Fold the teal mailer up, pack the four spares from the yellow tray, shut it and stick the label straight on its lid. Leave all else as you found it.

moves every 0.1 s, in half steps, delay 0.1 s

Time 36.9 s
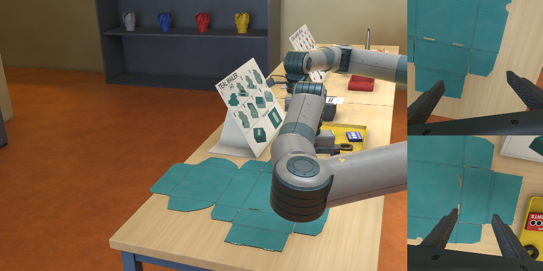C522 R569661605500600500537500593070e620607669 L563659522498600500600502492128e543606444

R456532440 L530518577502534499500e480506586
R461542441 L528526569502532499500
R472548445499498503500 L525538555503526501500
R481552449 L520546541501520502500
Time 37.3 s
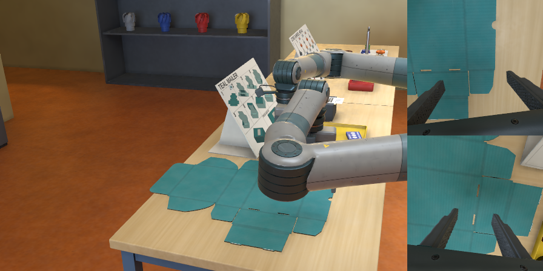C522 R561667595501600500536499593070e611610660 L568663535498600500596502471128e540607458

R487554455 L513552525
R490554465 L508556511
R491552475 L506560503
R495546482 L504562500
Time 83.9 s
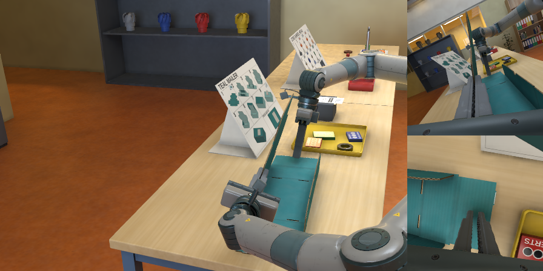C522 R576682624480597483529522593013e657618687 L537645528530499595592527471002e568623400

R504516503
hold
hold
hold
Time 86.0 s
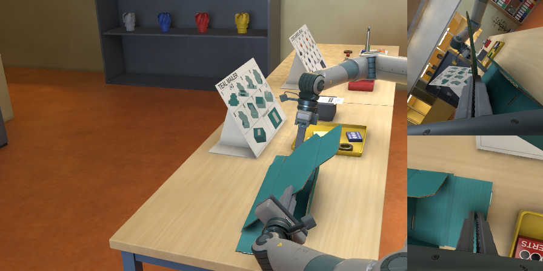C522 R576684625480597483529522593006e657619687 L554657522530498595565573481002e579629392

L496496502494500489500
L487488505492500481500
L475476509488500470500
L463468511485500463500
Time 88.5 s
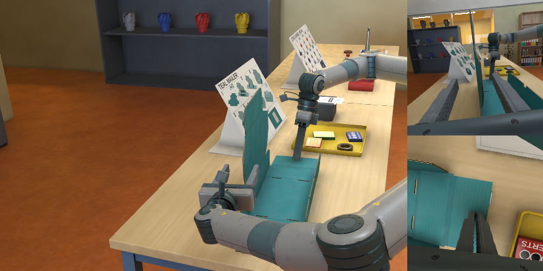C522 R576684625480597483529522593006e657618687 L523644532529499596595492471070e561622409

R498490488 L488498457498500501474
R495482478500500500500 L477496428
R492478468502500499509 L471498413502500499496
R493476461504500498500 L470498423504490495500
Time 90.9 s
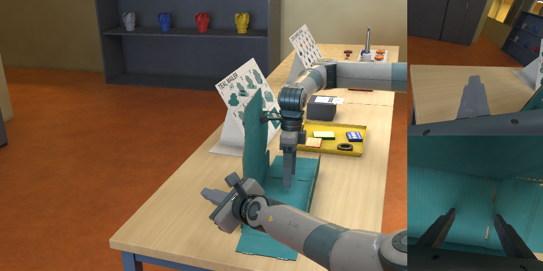C522 R562681579499600500531501595080e605615653 L497653514450531581564450558000e577613390

R495510478 L499528503474496464500
R500516487 L502530504474500464500
R499514494500500500500 L507530505476504463500
R501512497 L516528509479508461500
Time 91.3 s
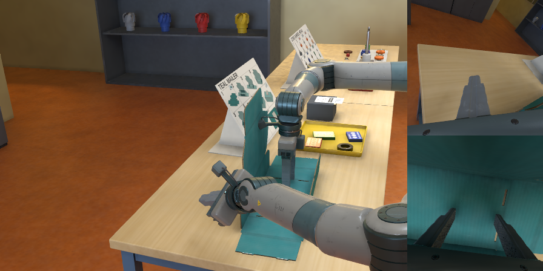C522 R561683576500600500531500595080e602616650 L497658514457552574552447568000e571605395

R502512499 L525530512481510460500
R502510499 L529530512484512458500
R503512501 L529530512487514459500
L527528513490514460500
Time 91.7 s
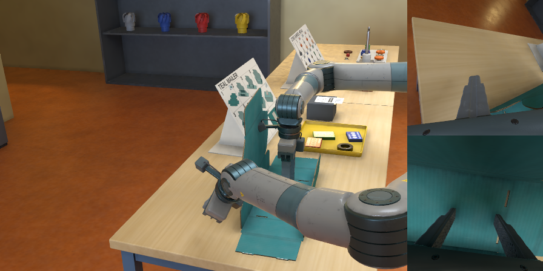C522 R561684575500600500531500595080e602616650 L500663515476568569543443571000e565604402

L528526514492514459500
L528522514494516460500e461506550
Re498516496 L527520513496516459500
L526518511499516460500e462516552
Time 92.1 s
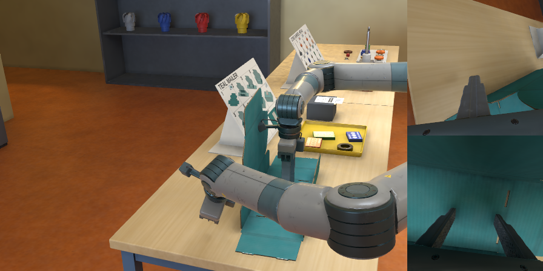C522 R561684575500600500531500595080e603616649 L505668517500574567534437570000e559605409

L526518511500514459500
L523514513503514464500
L524516514505512468500
L530526522504508478500
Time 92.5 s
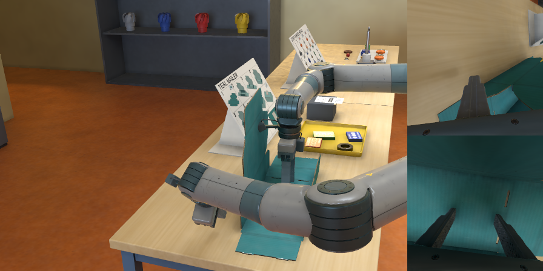C522 R561684575500600500531500595080e602618650 L509671519523571566525430567000e554609417

L535532531
L536534533
L533530528
L521520518e495504507
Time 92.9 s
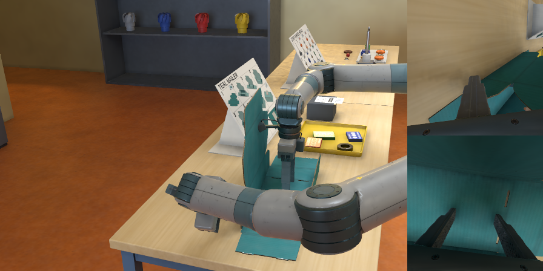C522 R561684575500600500531500595080e602617650 L515677524530568567521427565000e553613420

Re499506498 L512510509
L505500504500500500500
hold
L503500501
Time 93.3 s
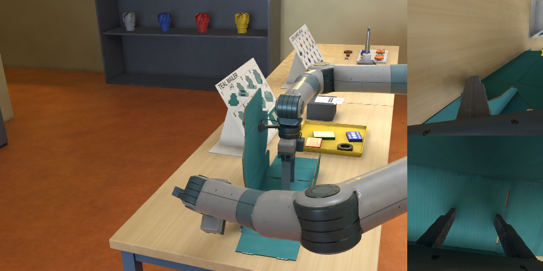C522 R561684575500600500531500595080e602617650 L516679525530568567521427565000e553612420

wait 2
L501498502
hold
L499498503
hold
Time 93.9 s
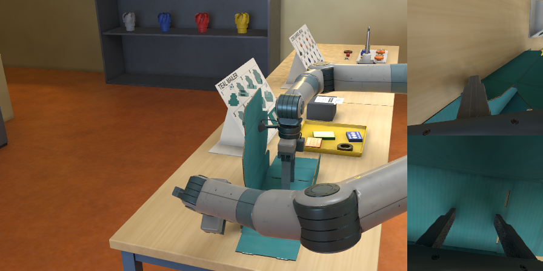C522 R561684575500600500531500595080e602617650 L517679526530568567521427565000e553612420

hold
hold
L518498495500498500500
L535498488499496503500
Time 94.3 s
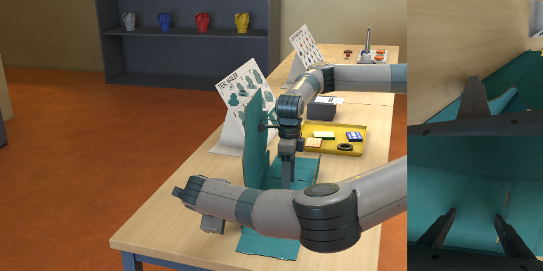C522 R561684575500600500531500595080e602617650 L517679526530568567521427565000e553612420

L553498485500490509500
L563498486500486516500
L570496494494482522500
L571496505486482525500
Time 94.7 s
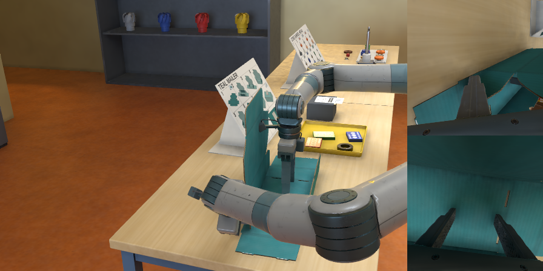C522 R561684575500600500531500595080e602617650 L526679523519571568521430568000e559610409

L568496520480484527500
R503512501 L566502537476486527500
L555502552471490527500
L543500559469492526500
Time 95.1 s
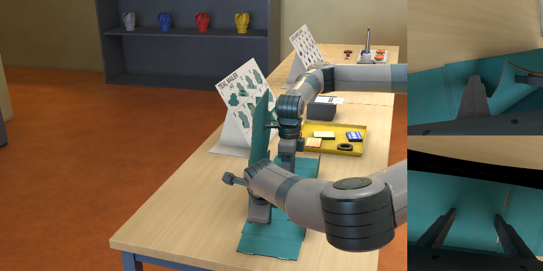C522 R561684575500600500530500595080e602617650 L537679528500581558525443578000e559600410

L531498558468492524500
L520498553468492522500e443452613
L508498548473496517500
L499498544477498512500
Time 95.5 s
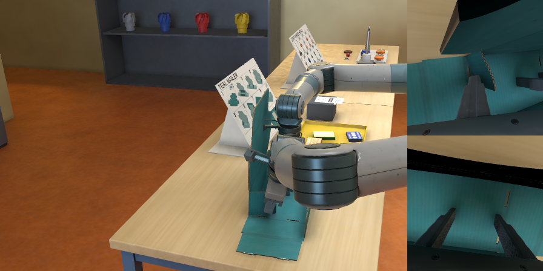C522 R561684575500600500530500595080e602617649 L541679537487590542528463588000e549592428

L496500534485500506500
L497500524
L498500513
L501500502
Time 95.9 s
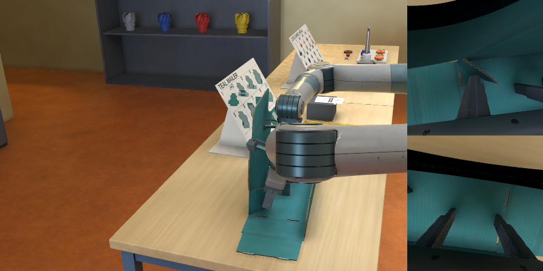C522 R561684575500600500530500595080e602617649 L540679541484592536528470591000e546590437

L504498482503502496500
L507494458502504492500
L512492425504506482500
L517488402506508477500
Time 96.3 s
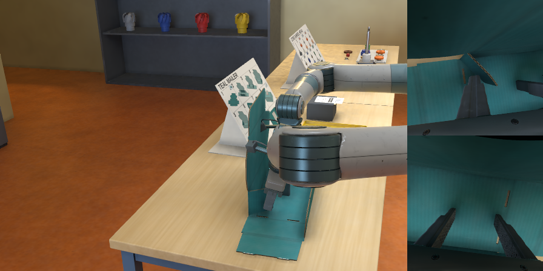C522 R561684575500600500530500595080e602617649 L541679536489592537529467590000e549590430

L524488389504508473500e561510385
L528490392499508478500
L522492427497506486500
L514496463
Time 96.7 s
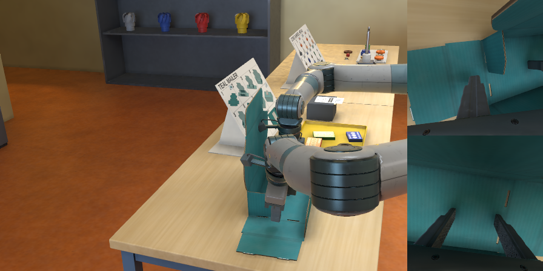C522 R561684575500600500530500595080e602617650 L545677518503592538528462588000e559592412

L506498490498502496500
L502500499
hold
hold
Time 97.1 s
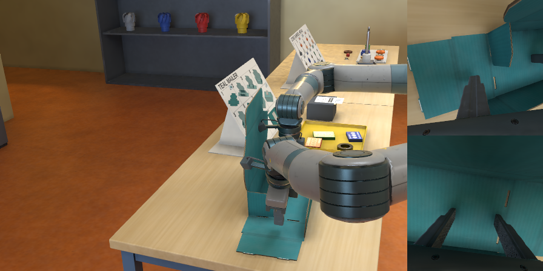C522 R561684575500600500530500595080e602617649 L546677516505592538528462588000e560592411

L516500462495498503500
L534502425489498506500
L554506407485496510500
L568508420485498510500e544504447
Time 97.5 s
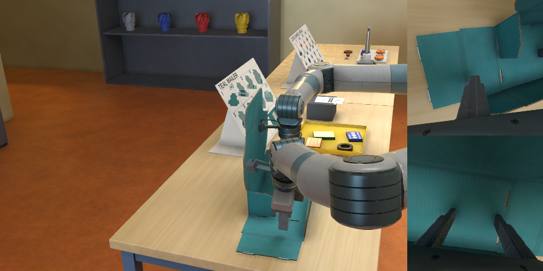C522 R561684575500600500530500595080e602617650 L550678506501594534528467590000e565593403

L581506452488498507500
L585504484491500505500
L574506528
L553506560e440482574
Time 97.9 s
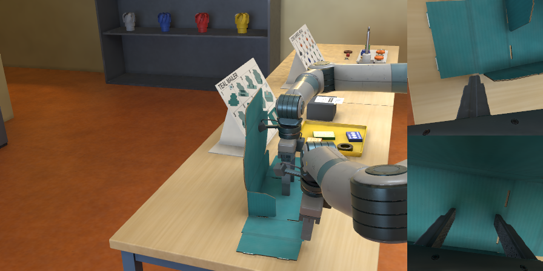C522 R561684575500600500530500595080e602617650 L562679501497596529529473592000e569593399

L515504562
L484500545499500498500
L460498531502500495500
L447496529501502490500
